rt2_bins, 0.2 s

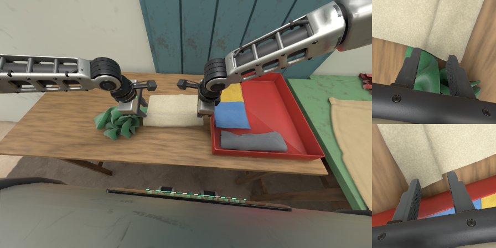R 427 -23 875, 25 11 -96, 97 2 26, 38. L 407 203 875, 26 -9 -96, -97 -6 -25, 37. Base. Head 5 58. Camera 109 6 1269, 53 5 -85, 9 -100 0

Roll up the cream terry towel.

0 147 130 127 127 137 130 166 147 129 127 128 137 131 162 128 128 128 128 128
